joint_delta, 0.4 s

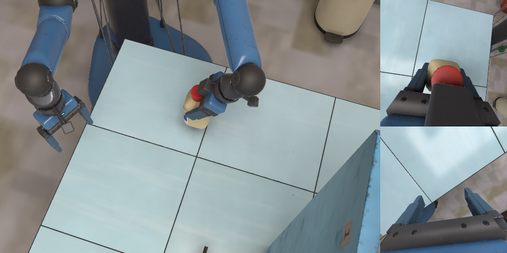R joints 25 14 102 10 -108 139, 510 -380 112, 20 8 -98, 33 -94 -1, 94. L joints -18 49 39 29 -102 -114, 579 -59 115, -38 -37 -85, -70 71 0, 67. Torso joints 760. Camera 1069 -337 1237, -36 19 -92, 46 89 1

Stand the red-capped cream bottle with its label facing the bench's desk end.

R500499501500500500500 L501510450497535480490
